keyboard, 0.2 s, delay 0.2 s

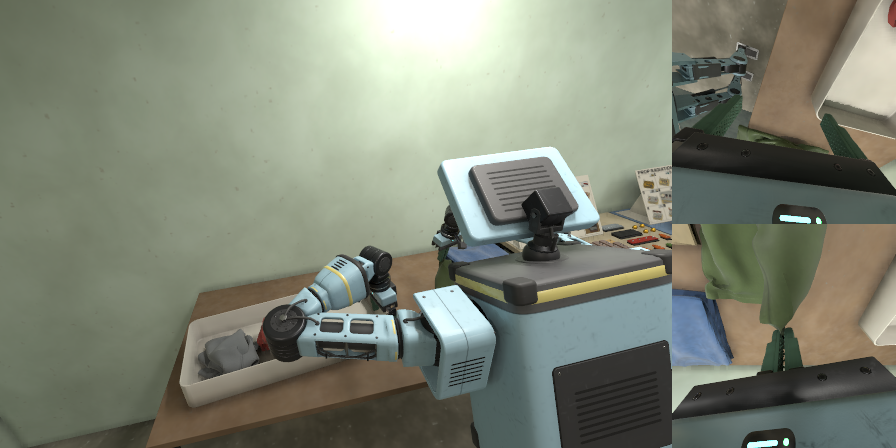R 365 687 1148, -13 97 22, -87 0 -49, 4. L 86 665 786, 10 99 4, -35 0 94, 110. Base. Camera 906, -4 40 92, 100 9 0

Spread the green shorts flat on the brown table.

R> d26 f20 w13 k1 e2 l1 x3
